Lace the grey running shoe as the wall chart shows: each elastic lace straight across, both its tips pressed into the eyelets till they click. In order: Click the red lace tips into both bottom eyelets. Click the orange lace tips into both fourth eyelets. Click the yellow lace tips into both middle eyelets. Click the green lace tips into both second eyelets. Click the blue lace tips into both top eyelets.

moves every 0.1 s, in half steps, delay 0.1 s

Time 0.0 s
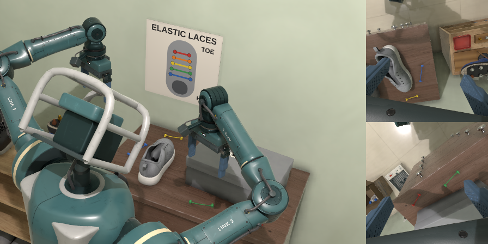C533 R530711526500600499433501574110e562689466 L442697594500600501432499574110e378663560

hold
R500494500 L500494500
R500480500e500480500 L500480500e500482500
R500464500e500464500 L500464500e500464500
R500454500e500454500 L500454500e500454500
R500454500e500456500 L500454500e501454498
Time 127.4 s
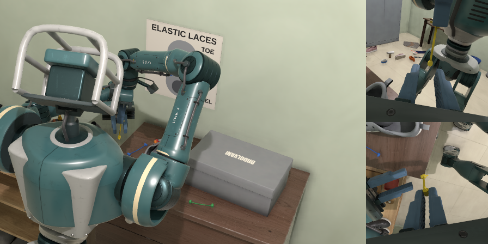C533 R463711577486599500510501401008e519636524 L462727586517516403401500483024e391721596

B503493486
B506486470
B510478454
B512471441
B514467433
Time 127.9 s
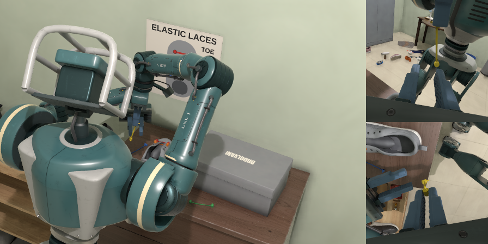C533 R482711574487599502498501400008e532636513 L483727582505516401400500495024e414721601

B514466430
B513468433
B511471440
B510477451
B507484466
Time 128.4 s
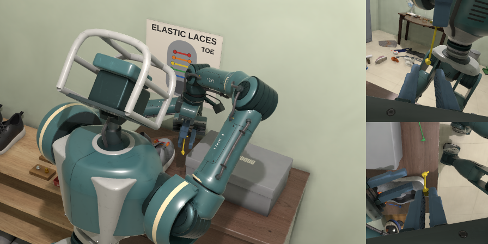C533 R519711560487599505475501403008e552636490 L521727568482516403402500518024e458721602

B504492483
hold
hold
hold
hold
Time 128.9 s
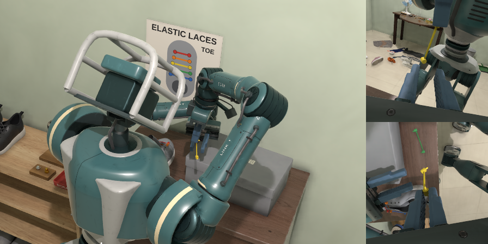C533 R522711558487599505472501404008e554636487 L525727566479516403402500521024e463721602

hold
hold
hold
hold
hold
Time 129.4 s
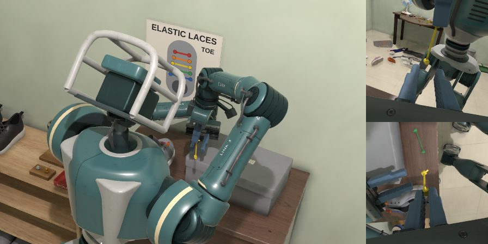C533 R523711558487599505472501404008e555636487 L525727566479516403402500521024e463721602

hold
hold
hold
hold
hold
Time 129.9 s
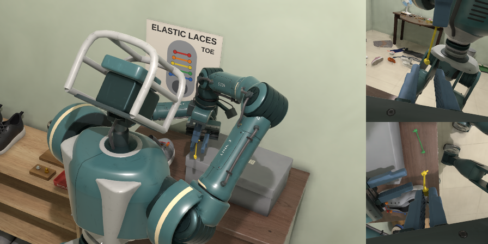C533 R523711558487599505472501404008e555636487 L525727566479516403402500521024e463721602

hold
hold
hold
hold
hold
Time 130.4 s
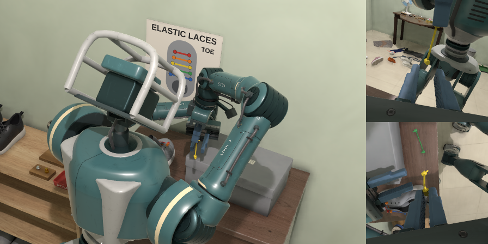C533 R523711558487599505472501404008e555636487 L525727566479516403402500521024e463721602

hold
hold
hold
L501500498500498500503
L499502498500494500500
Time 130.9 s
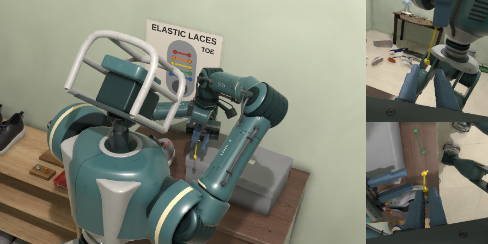C533 R523711558487599505472501404008e555636487 L526727566480516403402500521025e463721602

L495502495500484500497
L494504490500474500500
L491506487500468500500
L491506485500464500500
L494504484500468500500
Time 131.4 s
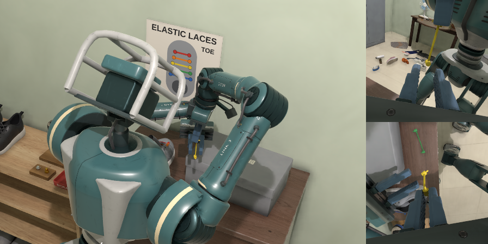C533 R523711558487599505472501404008e555636487 L524728563502516401400500498022e448723605

L498502483500476500497
L501502482500486500500
L503502482
L502504484500498500500
L501502488
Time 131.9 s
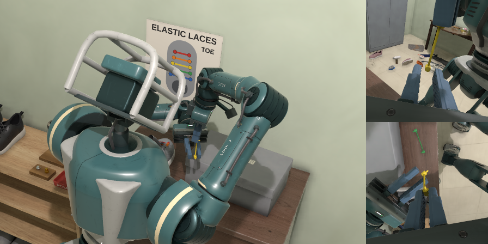C533 R523711558487599505472501404008e555636487 L524729558514516402401500486019e441725605

L502502494
L501502496500500500497
hold
L500500500500500500497
hold
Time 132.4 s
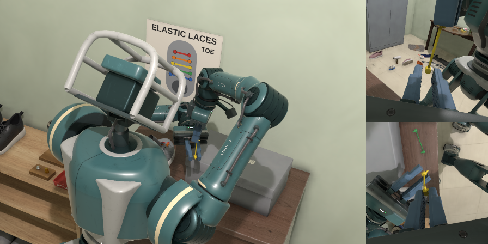C533 R523711558487599505472501404008e555636487 L524729557514516402401500485013e441725605

L500498500500500500497
hold
L500500500500500500497
hold
hold
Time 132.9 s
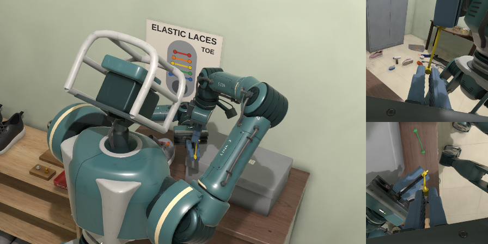C533 R523711558487599505472501404008e555636487 L524729557514516402401500485008e441725605

hold
B499502504
B496507515
B493515531
B489522546
B486528557
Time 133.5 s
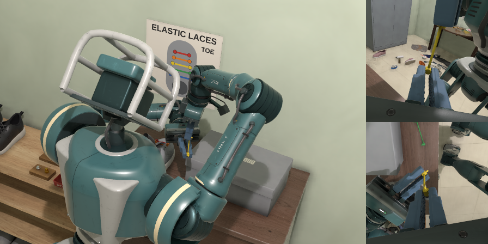C533 R511711564487599504480501402008e548636496 L512729563522516404403500478008e426725604

B483531564
B483532566
B484531564
B486527558
B488522547
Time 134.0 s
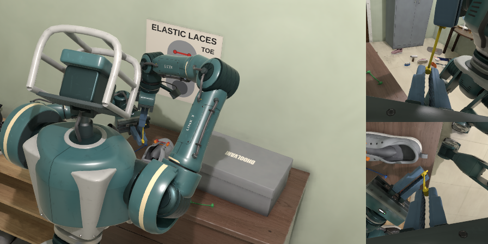C533 R473711576487599501503501400008e526636518 L475729576544516412410500456008e382725596

B492515533
B496508516
hold
hold
hold
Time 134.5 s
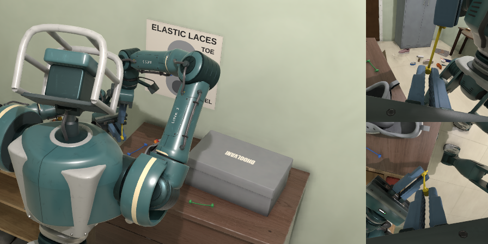C533 R464711578486599500509501400008e519636523 L465729578549516414413500450008e370725592

hold
hold
hold
R504498501499500504500 L499498502502498501500
R508496502498498508500 L497496505503498503500
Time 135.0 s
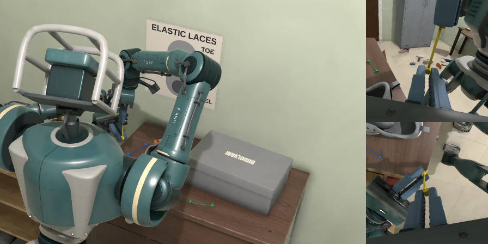C533 R464711578486599500509501400008e520637523 L465729578549517415413500450008e370725592

R516492502495496519500 L493488511511494507500
R526490503492492531500 L491478518516488510500
R538492504488488546500 L489464524523484514500
R544494507485486556500 L490452528528480520500
R542500513482486561500 L494442530529478522500
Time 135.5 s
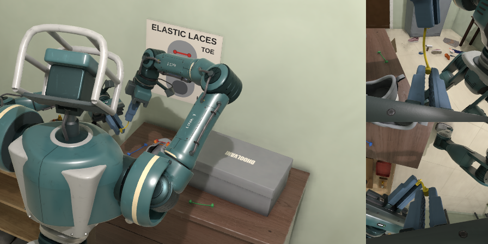C533 R471709579455589489517497402008e539649524 L463722583556536425420500440008e365716593

R533504517481484563500 L501436529529478524500
R520508520483484564500 L512432526528478526500
R508508523483486564500 L523432521528478528500
R499504527484486562500 L534438513526478528500
R492498529484486560500 L539446510524478527500
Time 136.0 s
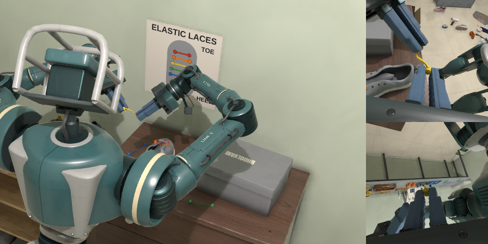C533 R476710585418547469533496406008e549678532 L467704589556566450434499425008e369698598

R487492526487488550500 L537460508519482522500
R489490520489490541500 L531472506516486519500
R493492513493494525500 L520484503510490511500
R494496507495496511504 L512492501505496505500
R495500503497498503500
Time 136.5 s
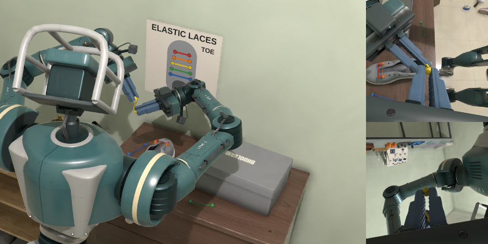C533 R475708589410516459542500409010e543691539 L474698590550579464442499418008e379687600

hold
hold
R500498500501502498512
hold
R504500501 L500500500
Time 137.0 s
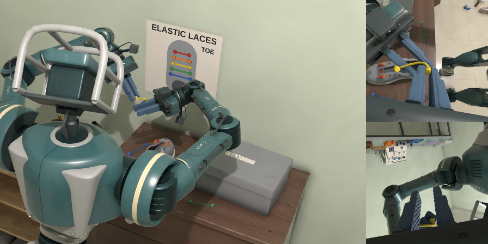C533 R474708589410516459541500409024e543692539 L474698590550579464442500418008e379687600

R507502504
R511504505
R514504508
R520504510504500501500
R521504508513500506500
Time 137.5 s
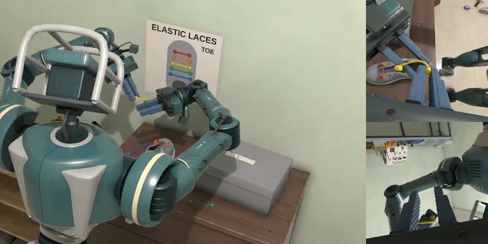C533 R478709591410516459541501409024e542692540 L474698590550579464442500418008e379687600

R521506506528502510500
R520508503551504518500
R518508501572506525500
R517508498588506528500e549512457
R513508497598508528500 Le494494498
